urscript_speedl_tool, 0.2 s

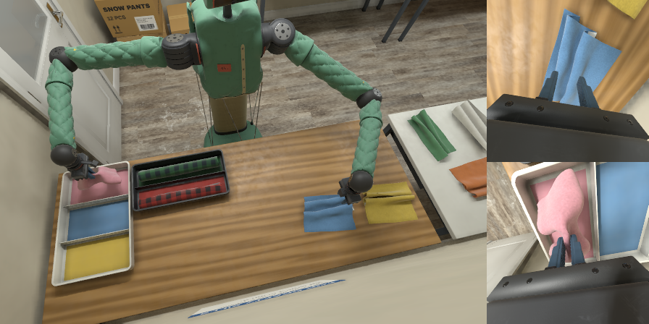R -716 1117 459, 0 100 0, 21 0 -98, 12. L 475 1148 361, 0 100 0, 22 0 -98, 38. Base. Camera 1272, 1 90 43, 100 -1 0

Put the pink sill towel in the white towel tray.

speedl(in_tool([-0.062, -0.016, 0.006, 0.00, 0.00, 0.00]), a=5) # right
rq_move(237) # right
speedl(in_tool([0.000, 0.000, 0.000, 0.00, 0.00, 0.00]), a=5) # left
rq_move(167) # left
set_base([0.000, 0.000, 0.00])
